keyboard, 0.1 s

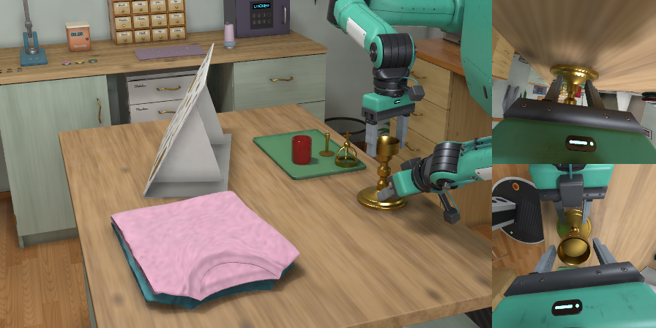R 292 517 1344, 0 100 0, -84 0 -55, 74. L 307 613 1312, -34 61 72, -91 0 -42, 45. Camera 646, -1 38 92, 100 2 0

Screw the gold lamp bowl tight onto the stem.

R> a1 s1 x6 L> x1
